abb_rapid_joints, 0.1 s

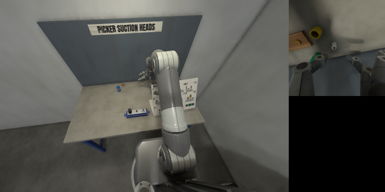R joints -3 47 -4 79 -10 42 -84, 797 -11 111, 31 -5 -95, 27 96 4, 50, tips 0 -38 176, 30 122 159, 0 35 178, -30 124 157. Torso joints 775. Base. Head -7 52. Camera 15 147 818, 62 -8 -78, -12 -99 0
MoveAbsJ [-2.9,47.2,-4.2,79.1,-10.5,41.5,-84.2], vmax, fine, tool0;
g_MoveTo 49.8;
Set_thumb [0.0,-37.7,175.8];
Set_index [30.3,122.4,159.0];
Set_middle [0.0,35.4,178.1];
Set_ring [-30.3,124.4,157.3];
Set_torso [774.8];
Set_base [0.0,0.0,0.0];
Set_head [-7.0,51.5];

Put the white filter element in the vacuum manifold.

MoveAbsJ [-0.6,49.4,-2.0,78.1,-11.6,38.8,-89.8], vmax, fine, tool0;
g_MoveTo 50.1;
Set_thumb [0.0,-38.4,175.7];
Set_index [30.3,125.1,156.5];
Set_middle [0.0,36.1,178.0];
Set_ring [-30.3,124.1,157.5];
